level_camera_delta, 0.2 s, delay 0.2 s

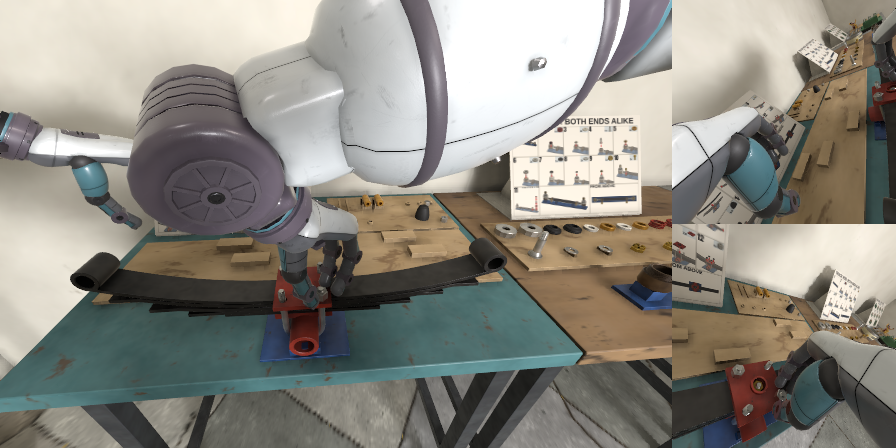R -20 269 269, 0 100 0, 66 0 75, 19, tips 21 38 153, 34 78 155, 9 78 154. L -335 219 425, 19 97 18, -69 26 -68, 57, tips 21 -19 153, 30 -97 155, 6 -96 155. Base. Head -4 31. Camera 389, 0 52 86, 100 0 0

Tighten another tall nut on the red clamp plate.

R500500500500500500490t500502499i500494500m500492500 L500500500500500500499t500500500i500500500m500500500 B500500500
